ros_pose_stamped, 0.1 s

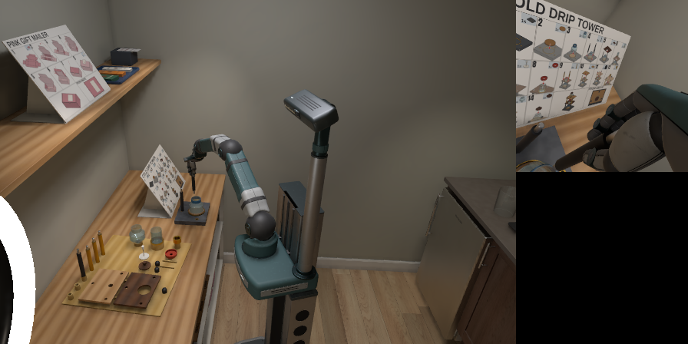R 220 -710 261, -1 1 -100, 21 -98 -1, 9, tips 15 33 124, 23 57 125, 7 59 125. Base. Camera 454 1134 1252, -28 -84 -47, -96 29 4
pose: {position: {x: 0.2201, y: -0.7098, z: 0.2610}, orientation: {x: -0.994, y: -0.105, z: 0.004, w: 0.004}}
gripper: {position: 0.0095}
thumb: {thumb_x: 0.0152, thumb_y: 0.0333, thumb_z: 0.1241}
index: {index_x: 0.0234, index_y: 0.0571, index_z: 0.1254}
middle: {middle_x: 0.0066, middle_y: 0.0585, middle_z: 0.1253}
base: {forward: 0.0000, left: 0.0000, turn_left: 0.000}

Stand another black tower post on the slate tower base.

pose: {position: {x: 0.1860, y: -0.7447, z: 0.2418}, orientation: {x: -0.997, y: -0.079, z: 0.002, w: 0.001}}
gripper: {position: 0.0000}
thumb: {thumb_x: 0.0158, thumb_y: 0.0497, thumb_z: 0.1188}
index: {index_x: 0.0217, index_y: 0.0484, index_z: 0.1223}
middle: {middle_x: 0.0061, middle_y: 0.0496, middle_z: 0.1213}
